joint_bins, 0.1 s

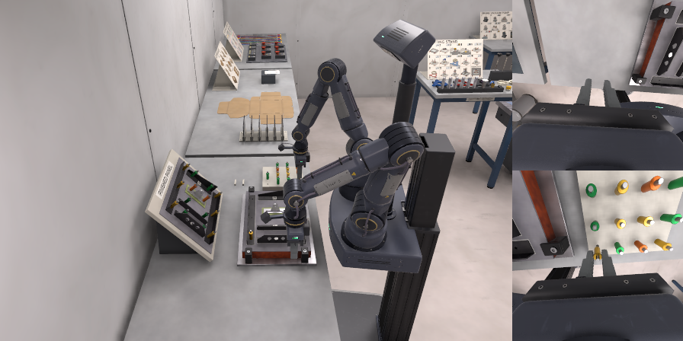R joints -8 25 -36 129 -11 23 -22, 316 -315 925, 0 0 -100, 13 -99 0, 15. L joints -14 -5 -32 120 -26 60 1, 299 356 1074, 0 0 -100, 13 -99 0, 22. Torso joints 590. Base. Camera 255 1279 1966, 14 -83 -54, -99 -15 -3

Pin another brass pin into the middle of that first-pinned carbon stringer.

120 119 123 127 123 139 133 0 128 128 128 128 128 128 128 52 128 128 128 128
